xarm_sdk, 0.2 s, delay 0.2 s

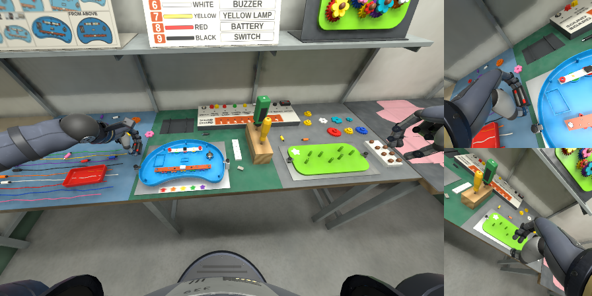R 360 -419 265, 0 0 -100, 100 10 0, 19, tips 15 29 124, 24 64 125, 6 63 125, -10 40 66, -21 39 60. L 522 334 88, 2 -10 -99, -98 -20 0, 50, tips 15 -15 124, 23 -80 126, 6 -80 125, -10 -42 56, -22 -42 51. Base. Head 0 49. Camera 128 0 530, 66 0 -75, 0 -100 0
right.set_servo_cartesian([359.7, -419.2, 265.3, 179.9, 0.0, 95.5])
right.set_gripper_position(170)
right.move_thumb(14.9, 29.4, 124.4)
right.move_index(24.0, 63.7, 125.2)
right.move_middle(5.7, 63.5, 124.8)
right.move_ring(-9.6, 40.2, 66.2)
right.move_little(-21.5, 39.3, 59.8)
left.set_servo_cartesian([521.8, 334.4, 87.6, -179.9, -6.0, -78.4])
left.set_gripper_position(441)
left.move_thumb(15.5, -15.3, 124.4)
left.move_index(23.3, -80.1, 125.5)
left.move_middle(6.3, -80.2, 125.2)
left.move_ring(-10.1, -42.1, 56.2)
left.move_little(-22.0, -42.2, 50.9)
base.move(0.0, 0.0, 0.0)
head.move(0.0, 48.8)

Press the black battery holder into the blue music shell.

right.set_servo_cartesian([359.9, -419.4, 265.2, 179.9, 0.0, 95.5])
right.set_gripper_position(164)
right.move_thumb(14.9, 29.5, 124.4)
right.move_middle(5.7, 62.7, 125.0)
right.move_little(-21.3, 39.3, 59.9)
left.set_servo_cartesian([506.4, 271.5, 75.1, -179.9, -6.4, -85.1])
left.set_gripper_position(309)
left.move_thumb(15.4, -24.7, 123.5)
left.move_index(22.8, -74.5, 125.1)
left.move_middle(6.2, -74.7, 124.2)
left.move_ring(-10.6, -41.5, 56.9)
left.move_little(-21.7, -42.2, 50.7)
base.move(-0.1, 0.0, 0.0)
head.move(0.1, 48.6)
